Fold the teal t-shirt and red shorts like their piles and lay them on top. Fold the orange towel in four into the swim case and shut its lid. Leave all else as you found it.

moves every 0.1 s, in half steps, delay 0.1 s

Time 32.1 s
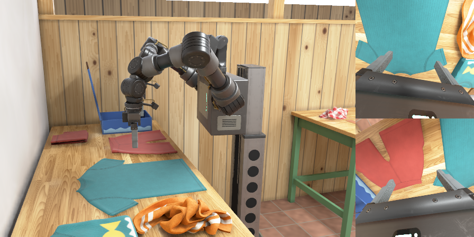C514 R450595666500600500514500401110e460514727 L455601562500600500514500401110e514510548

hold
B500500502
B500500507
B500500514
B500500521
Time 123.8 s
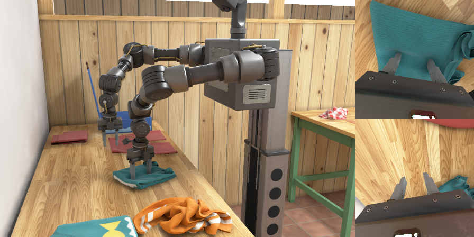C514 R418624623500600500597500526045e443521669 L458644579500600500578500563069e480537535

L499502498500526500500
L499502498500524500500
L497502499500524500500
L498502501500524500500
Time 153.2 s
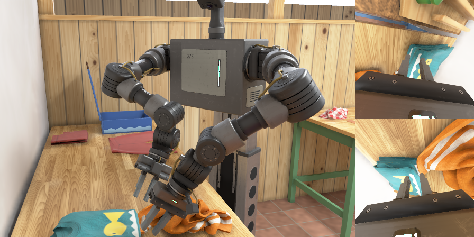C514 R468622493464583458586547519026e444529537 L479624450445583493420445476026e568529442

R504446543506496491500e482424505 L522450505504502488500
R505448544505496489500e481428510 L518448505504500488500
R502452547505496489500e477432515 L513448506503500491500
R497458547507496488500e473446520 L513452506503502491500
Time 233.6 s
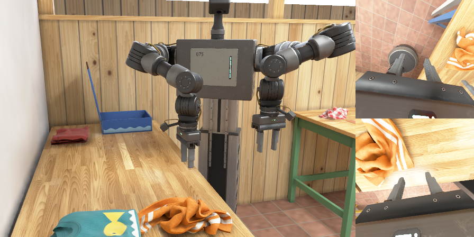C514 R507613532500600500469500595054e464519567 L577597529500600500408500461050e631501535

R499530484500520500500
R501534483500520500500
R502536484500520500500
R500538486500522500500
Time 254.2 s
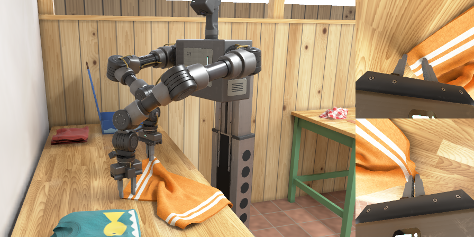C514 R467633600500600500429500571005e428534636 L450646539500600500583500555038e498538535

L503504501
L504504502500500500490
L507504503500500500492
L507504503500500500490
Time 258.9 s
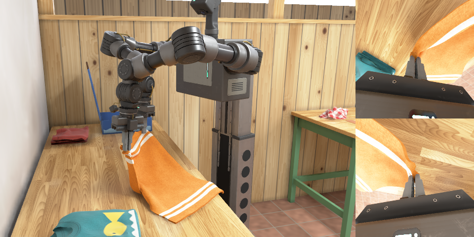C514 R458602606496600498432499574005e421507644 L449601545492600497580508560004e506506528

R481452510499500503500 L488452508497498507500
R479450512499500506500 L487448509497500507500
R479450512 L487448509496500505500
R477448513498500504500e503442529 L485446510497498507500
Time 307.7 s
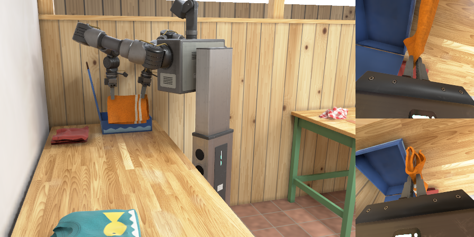C514 R442590752479598498527503404009e481501806 L399590740497600504527504404009e378496688

R496510531503500501500 L498510533
R495512532 L495512532503500501500
R494514535503500501500 L494514535
R495518539503500501500 L495516539504500502500
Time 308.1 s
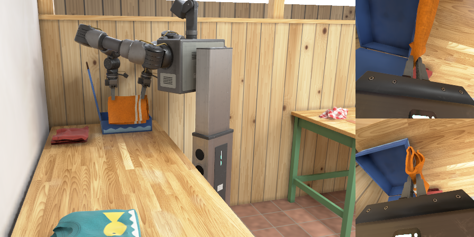C514 R441592758479598499527505404009e482503809 L398592746497600505527505404009e378498692

R493518540503500501500 L493518540
R490520540503500501500 L493520540
R490522540504500499500 L492522539503500501500
R492524539 L492526539504500502500
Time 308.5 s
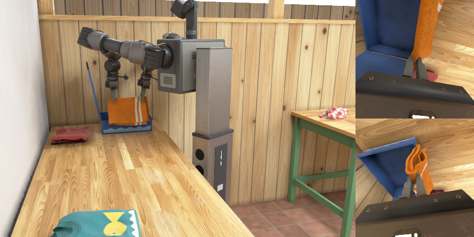C514 R439597767479598501526507404009e485507814 L397596756497600506527507404009e380502700

R491526537503502501500 L489528538
R489528538503502501500 L489528538504498502500
R489530538503500501500e508514512 L490530535
R490532535503500501500 L490530535504500502500
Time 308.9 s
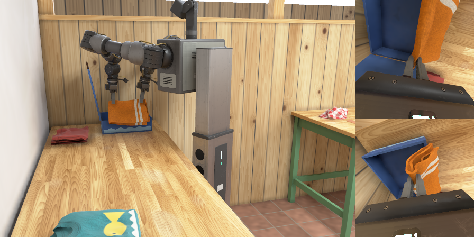C514 R437602775479598503526509404009e487511817 L395602763495600508527509404009e382507706

R490532533504500502500 L490530533
R492530532504500502500 L490530533
R494530530 L492532532503500501500
R494530530503502501500 L492530532504500502500
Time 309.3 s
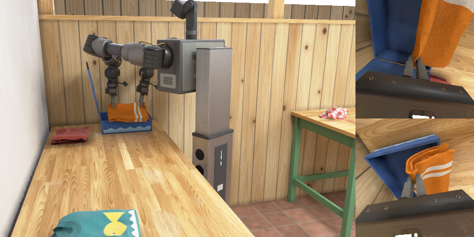C514 R435609782478597505526511404009e488515819 L392609770495599509526510404009e385512712

R494528528 L491530527
R494528523504500499500 L494528523504500502500
R493524522 L494526520
R495522518503500501500 L496522519
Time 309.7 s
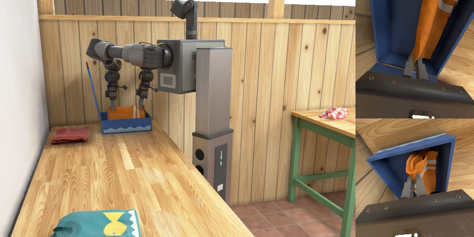C514 R434615787478597506525512404009e489519820 L391614775494599511526512404009e386516715

R497520517503500501500 L497520517503500501500
R499516513 L496516512
R498508508 L498510508
L499504503501500502500
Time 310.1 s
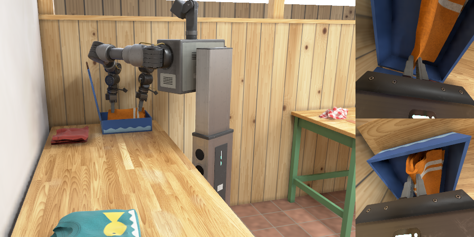C514 R433619791478597508525513404009e489522820 L390619779494599512526513404009e388520718

hold
hold
hold
R499506503 L499504506
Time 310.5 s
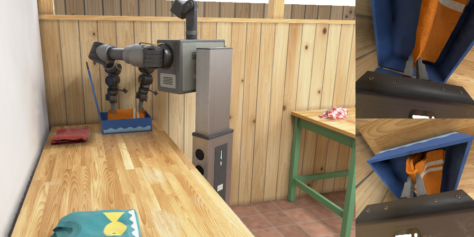C514 R433619791478597508525513404009e489522820 L390619779493599512526514404009e388520718

R497512509503502501500 L497510509
R495518515 L497518514
R495520518 L497520517503500501500
R496522519 L496522519
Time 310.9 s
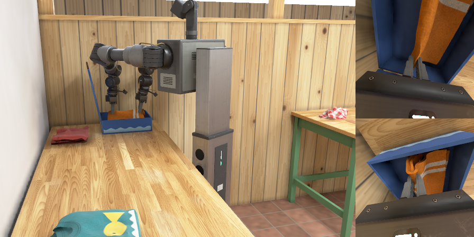C514 R432622793478597509524514404009e489524820 L389622781493599512526514404009e389522720

R495524522e505514504 L494524520
R495526522e504514502 L494526520
R495528522e504516502 L494526523
R495530522e504520502 L495530522
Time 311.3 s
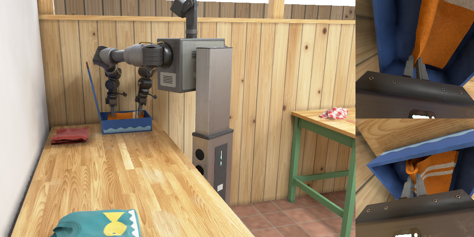C514 R431628798478597509524514404009e490528820 L388628786493599513526514404009e393527725

R494530520501500502500e499520498 L494528520503500501500
R494528520 L494530520
R495526518 L494528520
R497524517503500501500 L496524519
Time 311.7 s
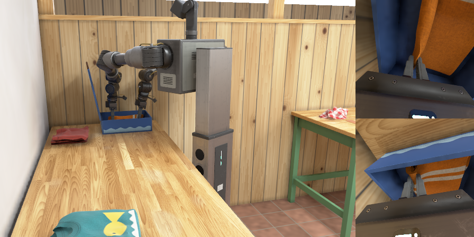C514 R430634802478597509524515404009e490531820 L387634790493599514526515405009e396532727

R497524517 L497522517
R497518514 L494518513
R498514511 L497516509
R498510508 L497508507503500501500
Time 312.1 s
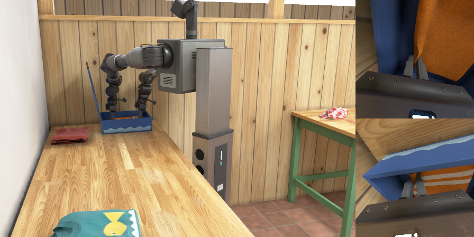C514 R429638805478597510524515404009e490535820 L386638794493599514526515405009e401538732

hold
hold
hold
R501504504500500500515 L498502504500500500514
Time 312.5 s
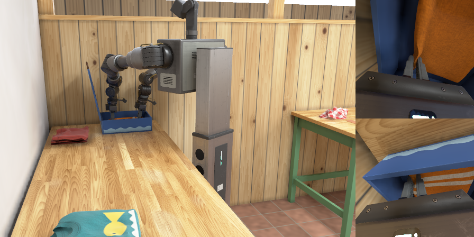C514 R429638806478597510524516404010e490535820 L386638794493599515526516405009e401538732

R500504507500500500513 L497502507
R498502508 L498502511
R497500509500500500509 L498500511500500500510
R497498509 L498498508
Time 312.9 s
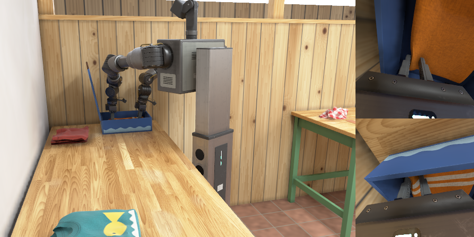C514 R429639807478597510524515404023e490536820 L386639795493599514526516405029e402538733

L499500506
R499498503
L499498503
R500488500 L500486500
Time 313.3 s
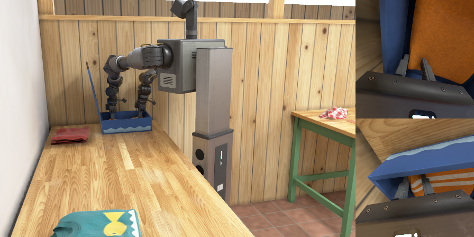C514 R428638808478597510524515404032e490536821 L385639796493599514526516405032e404539734

R502476499 L500474500
R502462499 L501464497
R501456497 L502458496
R499452496 L501452494
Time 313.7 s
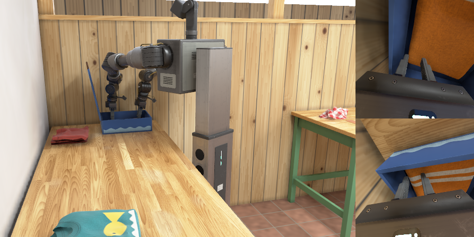C514 R428632808477597510524515404032e491531822 L386632796493599514526516405032e401533733

R500450493e499456503 L501448494
R502446492e499456503 L502446492
R502444489 L504444488
R506448487 L505446485
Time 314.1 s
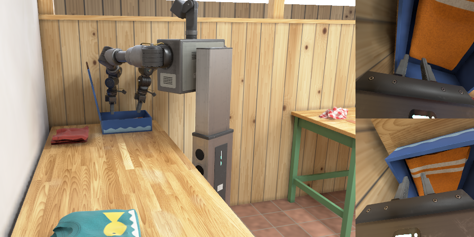C514 R429621806477597510524515404032e492522823 L386621795493599515526516405032e397524729

R506452484 L503450483
R505454482 L506454484
R504458481 L505458482
R503464483 L505466482
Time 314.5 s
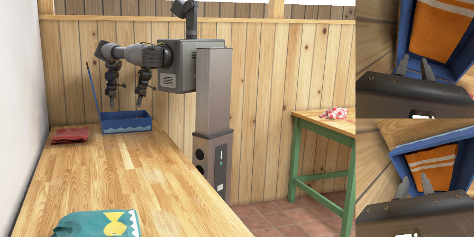C514 R430611803477597510524515404032e492516823 L387611791493599515526516405032e394516725

R503472486 L505472485
R502484492 L503484493
Re497488495 L501494497
hold
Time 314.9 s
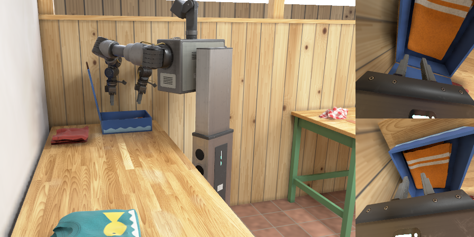C514 R430607801478597510524515404032e492513823 L388607789493599514526516405032e392514723

hold
hold
L502488499499500503505
L502474496499498506504
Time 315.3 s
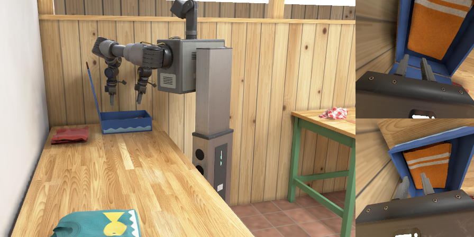C514 R430607801478597510524515404032e492512823 L387606789492599514526516405036e392513723

L501464494499496506500
L502460492499496506500
L503454491500498507500
L503450491500498507505
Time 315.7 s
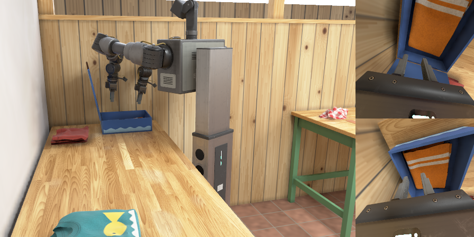C514 R430607801478597510524515404032e492512823 L388598787487598514527517405036e392507722

L503446491499496506500
L502442489499496506508
L502438489500496507500
L503436486500498507504
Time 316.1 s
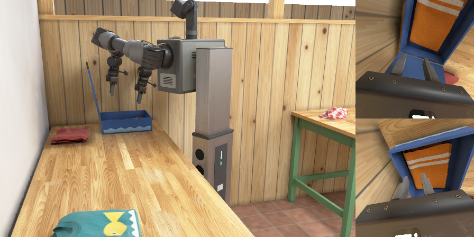C514 R430607801478597510524515404032e492512823 L388588786483598513528518406044e393501720

L502434484499498506500
L500432486499496506503
L500432486500496507500e521436488
L500432486498496508504e526432488
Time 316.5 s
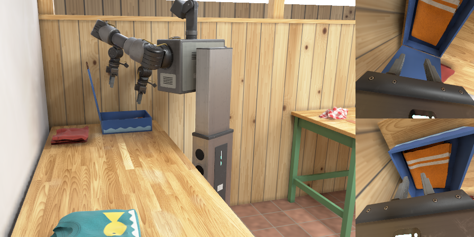C514 R430607801478597510524515404032e492512823 L389572782478597513530519407051e395487716

L498432482498496508500e521442484
L494432480499496506503e516450480
R500500500 L488434479499498506500e521444477
L487434480500496507503e525444476
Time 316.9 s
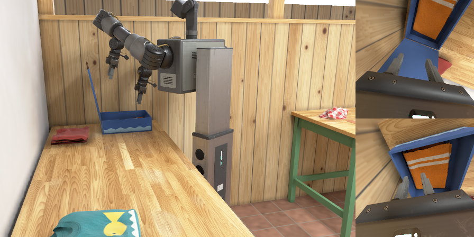C514 R430607801478597510524515404032e492512823 L387558779473595512531520407058e399475712

L487436480500496507500e522452479
L488438482500496507503
L485442481500498507500
L482446483500498507503e518464481
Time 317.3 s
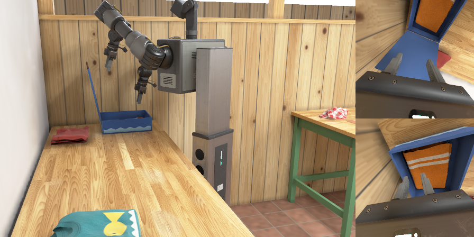C514 R430607801478597510524515404032e492512823 L385545775467594511532522408064e403466707

L479452483499496506500e520466482
L479456483500496507500
L480460484500496507500
L478464485500498507503
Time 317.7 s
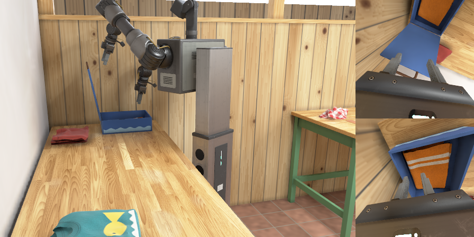C514 R430607801478597510524515404032e492512823 L381537771463592511533524409067e406461704

L480470487499498506500
L481474489501498504500
L489484495501498504500
hold
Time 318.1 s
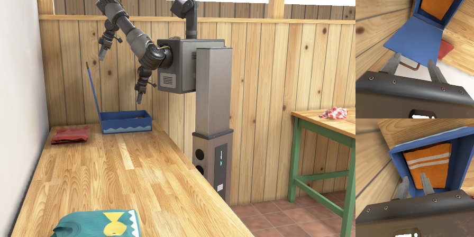C514 R430607801478597510524515404032e492512823 L377531769460591510534525409070e407459702

hold
hold
L499500498
R503500501 L498500497 B499500498
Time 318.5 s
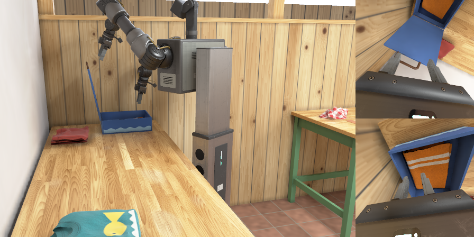C514 R430607801478597510524515404032e492512823 L376531769459591510534525409070e407458702

R504500502 L495500496 B499500496
R508498504500502500500 L495500496500498500500 B498500493
R509498506 L492500496 B497500491
R508500509500502500500 L491500494500498500500 B496500489
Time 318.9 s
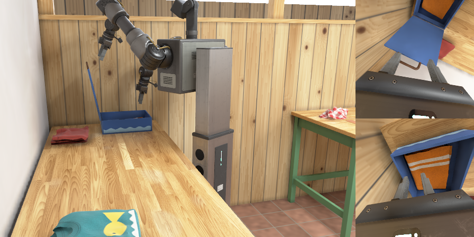C514 R434607803478597510522515404032e496512823 L377531770459591510533525409070e407458703

R507500507 L488498489500496500500 B496500487
R508500504500502500500 L483498485500494500500 B495500485
R508500504 L479500483500494500500 B494500484
R508500504500502500500 L476500478500494500500 B494500482
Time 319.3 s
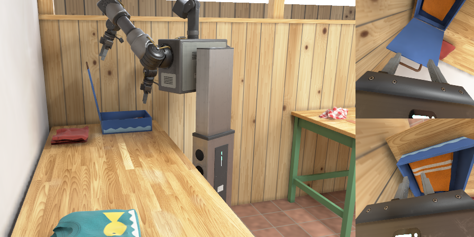C514 R440607806479597511517515403032e502512824 L378531772459591511532525409070e408459704

R507498503 L475498476500494500500 B494500481
R505498504500502500500 L471498474500494500500 B493500479
R505500504 L470500472500492500500 B492500478
R505500504500502500500 L469500468500492500500 B492500478
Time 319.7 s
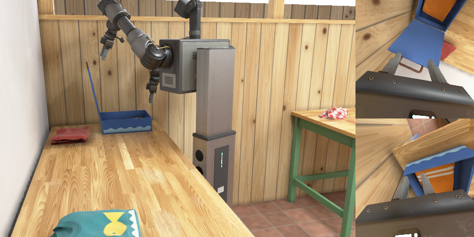C514 R452607810480597513509515402032e516512824 L379531774459591511531525408070e407459706

R504500502 L467500464500490500500 B492500477
R503500501 L464500464500490500500 B492500476
R503500501 L464500464500490500500 B492500476
L464500464500492500500 B492500476
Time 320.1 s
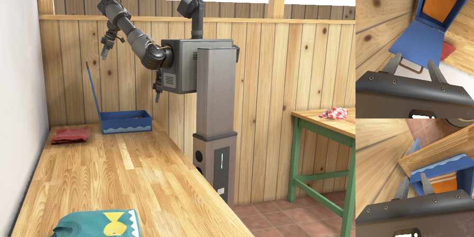C514 R463607813481597515501515401032e528512822 L380531775460591511531525408070e406460707

L463498462500490500500 B492500477
L463500462500490500500 B492500477
L465500461500490500500 B492500477
R499500498 L466500463500490500500 B493500478
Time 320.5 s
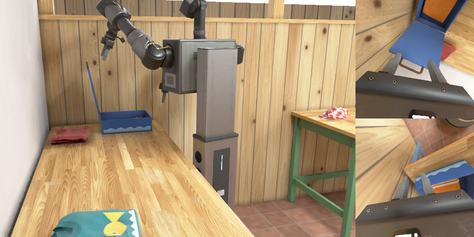C514 R473607814482597516495515401032e536512819 L380531775460591512530525408070e406460707

R496500498 L466498463498490501500 B493500480
R494500499 L467500464498492501500e490498473 B494500481
R494500499 L467500464500492500500 B494500482
R496498498502498499500 L471500467500492500500 B494500483
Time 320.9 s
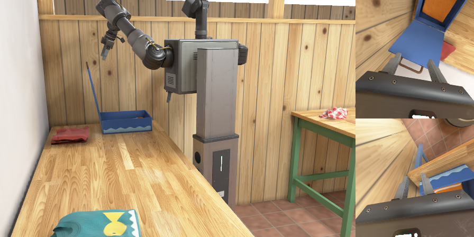C514 R482607815483597517489515402032e547512815 L379531774460591511531525408070e405461706

R495498496 L472498468500492500500 B495500485
R492500496500498500500 L476500470500492500500 B496500487
R491500497 L477500472500494500500 B496500490
R491500497500498500500 L479500475500494500500 B497500492
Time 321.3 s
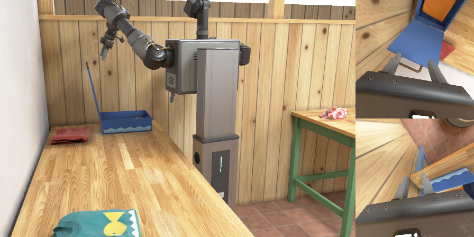C514 R487607814483597518486515402032e552512812 L379531772459591511532525409070e403461705

R491500497 L483500478 B498500493
R492500498500498500500 L489500483500496500500 B498500495
R493500497 L491500487
R492500496500498500500 L494500487
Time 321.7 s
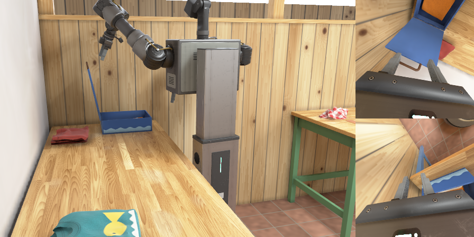C514 R488607814484597518486516402032e553513810 L377531770459591510533525409070e402462703

R491500497500498500500 L495500489500498500500
R492500498500498500500 L495500492
hold
R502500499
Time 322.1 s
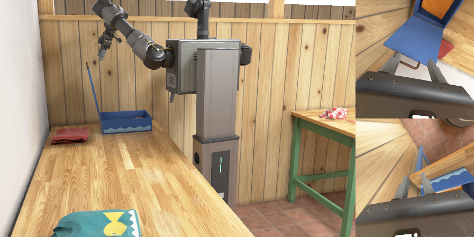C514 R486607813483597518487516402032e551513810 L376531768459591510534525409070e401462702

hold
hold
hold
R500500500500500500505 L499500498502498499500
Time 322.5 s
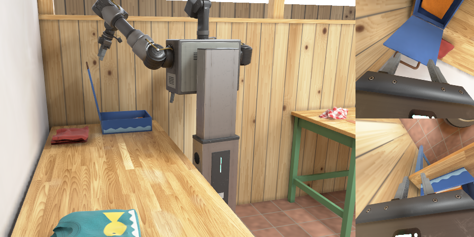C514 R486607813483597518487516402032e552513810 L376531768459591510534525409070e401462702

R504500499498496501500 L497498499508492497500e501494490
R512498500498494504500 L496494498514484496503e502490482
R516498499498492504500 L495492496517478493500
R519498500496492505500 L495490496518476491493
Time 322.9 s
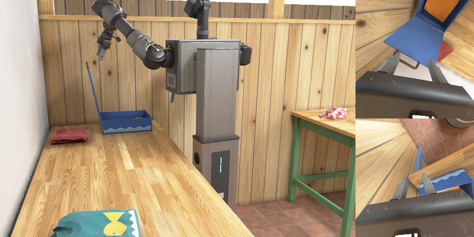C514 R488607813481597516490514401037e555513811 L375530768461591513544531416073e401461698

R519498500496492505500 L491490497518476491500
R519498500496492505505 L489492495519476492491
R521498498495492503500 L488492493519474492500
R523498499496492505504 L488490493518474491500
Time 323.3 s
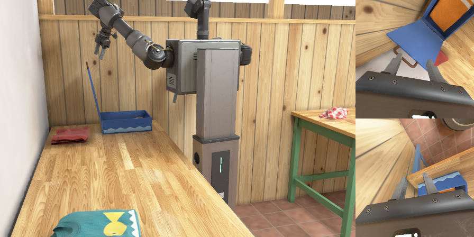C514 R492607813477597512496511401042e562513814 L373528767464591519560538430064e398463693

R526498500496490505500 L487490494518474488500
R528496499496490505504 L487490494518474488495
R528496499496490505500 L484492494519474490500
R526496500498490504503 L481494493518474488500
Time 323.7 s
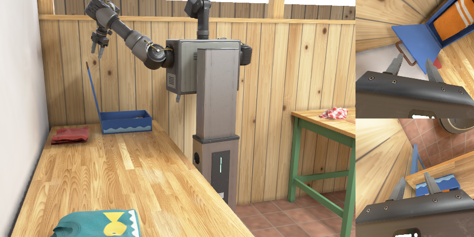C514 R497606813473596508502509400050e571513816 L370526766467591525575541448059e394465688

R527496501496490505500 L481496493520472487500
R526496500496492505504 L481498493520472487496
R527498501497492507500 L482500495517474486500
R529498500497490507504 L482502495517474486500e486514476
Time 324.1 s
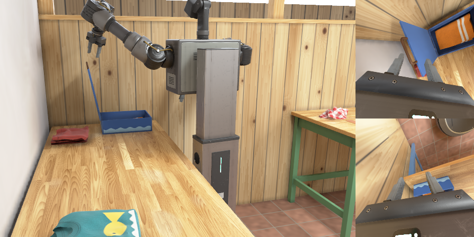C514 R503605813469595504509507401057e580514817 L366526765471590531587539470055e390469683

R527496501497490507500 L484504494517474486500
R526496500496492505503 L484504494517474486495
R525496498496492505500e533496500 L484506494516474485500
R524494501497490507500 L485508495516474485500
